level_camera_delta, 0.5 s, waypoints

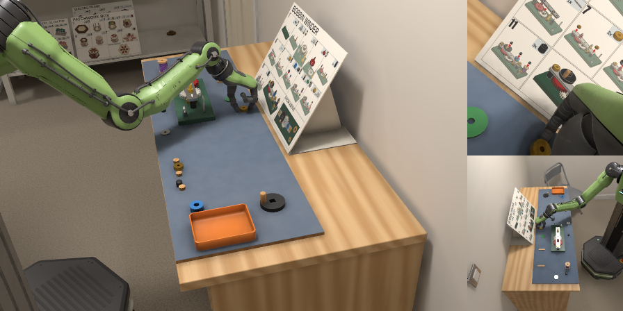R -18 755 1399, 0 100 0, 95 0 31, 14, tips 15 27 124, 15 67 126, 7 44 74, -10 40 66. Base. Camera 780, -4 55 83, 100 6 0

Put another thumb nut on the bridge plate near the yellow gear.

R500500500500500500486t501512497i502486497m500500497r500500497 B500500500
